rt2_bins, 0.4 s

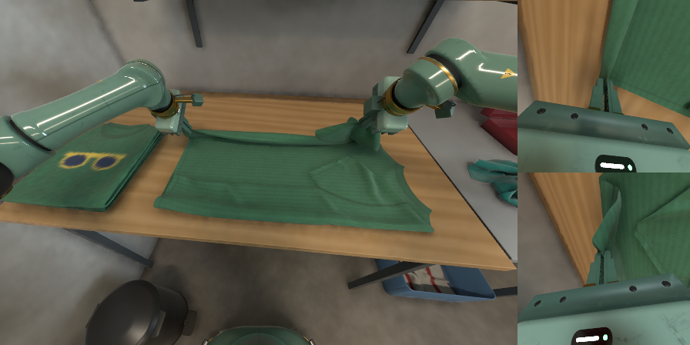R 636 -289 135, 58 -4 -81, -81 6 -58, 3. L 694 230 72, 47 -4 -88, -88 8 -47, 5. Base. Head 0 50. Camera 225 0 415, 64 0 -77, 0 -100 0

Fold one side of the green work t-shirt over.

0 87 131 117 128 132 128 245 109 131 122 127 119 128 246 128 128 128 128 128
